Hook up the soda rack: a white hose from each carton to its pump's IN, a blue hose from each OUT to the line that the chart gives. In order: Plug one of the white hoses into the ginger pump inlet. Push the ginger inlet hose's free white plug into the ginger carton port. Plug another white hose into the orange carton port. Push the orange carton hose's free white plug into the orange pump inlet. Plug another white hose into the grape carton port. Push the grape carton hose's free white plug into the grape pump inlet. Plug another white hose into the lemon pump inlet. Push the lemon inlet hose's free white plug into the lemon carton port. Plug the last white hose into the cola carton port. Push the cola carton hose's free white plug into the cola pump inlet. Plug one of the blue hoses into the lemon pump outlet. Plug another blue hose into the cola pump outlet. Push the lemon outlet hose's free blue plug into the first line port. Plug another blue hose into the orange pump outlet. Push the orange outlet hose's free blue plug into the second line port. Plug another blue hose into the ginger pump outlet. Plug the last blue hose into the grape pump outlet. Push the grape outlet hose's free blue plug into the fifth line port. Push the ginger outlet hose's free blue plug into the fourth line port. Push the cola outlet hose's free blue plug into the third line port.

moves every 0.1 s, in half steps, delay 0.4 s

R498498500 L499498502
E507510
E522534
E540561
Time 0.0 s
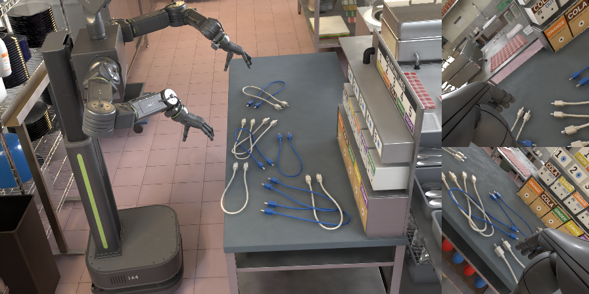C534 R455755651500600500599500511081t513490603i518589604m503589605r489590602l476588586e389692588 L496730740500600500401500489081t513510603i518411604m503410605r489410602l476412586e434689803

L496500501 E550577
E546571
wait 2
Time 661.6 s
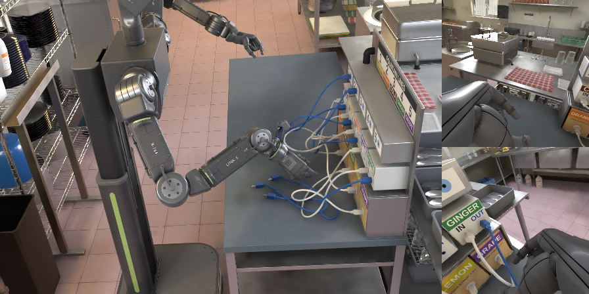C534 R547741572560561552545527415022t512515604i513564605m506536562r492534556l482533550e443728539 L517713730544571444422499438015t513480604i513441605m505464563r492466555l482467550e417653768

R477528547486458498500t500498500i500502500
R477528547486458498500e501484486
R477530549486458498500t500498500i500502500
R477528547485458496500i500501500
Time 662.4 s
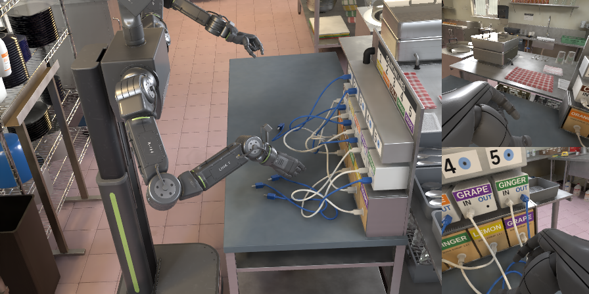C534 R537750589534570563581512443027t513512604i513567605m506536562r492534556l482533550e439724534 L517713730544571444422499438015t513480604i513441605m505464563r492466555l482467550e417653768

R475524547485460496500t500498500i500502500
R473526547485460496500
R475526549485458496500t500498500i500502500
R475530551486458498500
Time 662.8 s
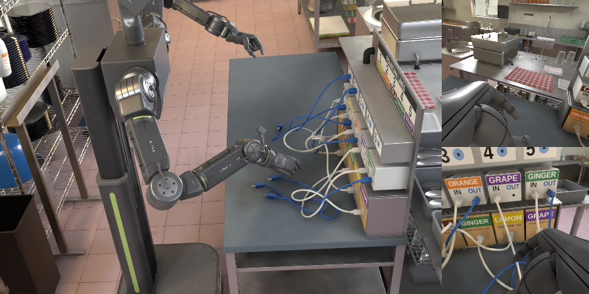C534 R533755596521574563592506462030t513510604i513569605m506536562r492534556l482533550e441723533 L517713730544571444422499438015t513480604i513441605m505464563r492466555l482467550e417653768

R479532552486458498500
R484542556486458498500t500499500
R491554563486458498500
R499566570485460496500
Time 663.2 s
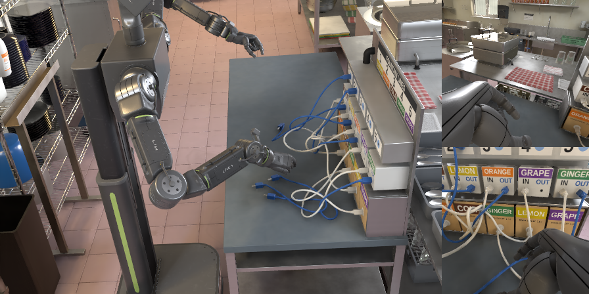C534 R529758603510579561598502480033t513508604i513571605m506536562r492534556l482533550e443722534 L517713730544571444422499438015t513480604i513441605m505464563r492466555l482467550e417653768

R506574574485460496500
R509574569485464496500
R509568561488468497500
R505554550490476497500e543508546
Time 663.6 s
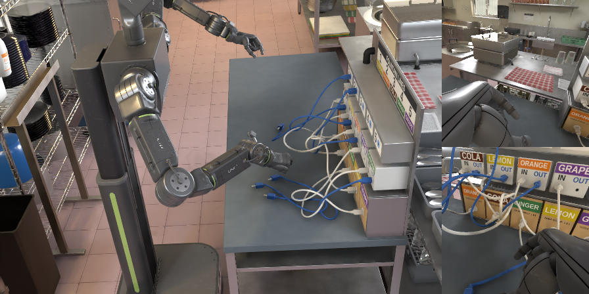C534 R526765612498583555600500503034t512507604i513572605m506536562r492534556l482533550e448723537 L517713730544571445422499438015t513480604i513441605m505464563r492466555l482467550e417653768

R504540536492482499500
R500522522496490498500
R499510510
hold
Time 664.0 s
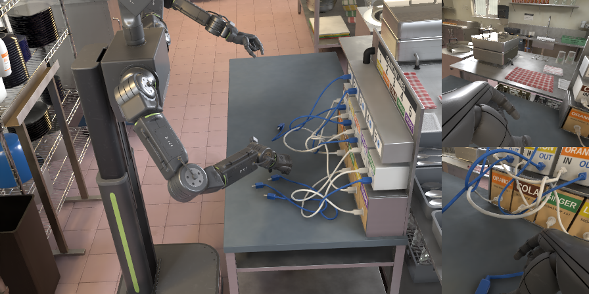C534 R527777623489587547597499524034t512507604i513572605m506536562r492534556l482533550e456726545 L517713731544571445422499438015t513480604i513441605m505464563r492466555l482467550e417653768

hold
hold
R504514500
R510528501
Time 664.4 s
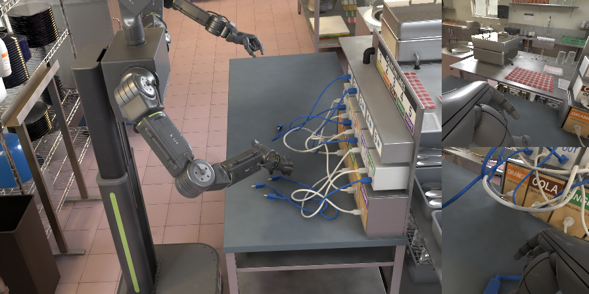C534 R528782628486589544595500531034t512507604i513572605m506536562r492534556l482533550e460727550 L517713731544571444422499438015t513480604i513441605m505464563r492466555l482467550e417653768

R508538503
R504540504
R500536500
R498530500
R498522498
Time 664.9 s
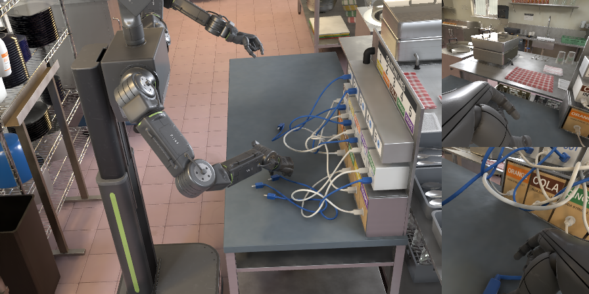C534 R529784628486589543595500531034t512507604i513572605m506536562r492534556l482533550e460727551 L517713731544571444422499438015t513480604i513441605m505464563r492466555l482467550e417653768

R496514500
R492508503
R491502507
R489500511
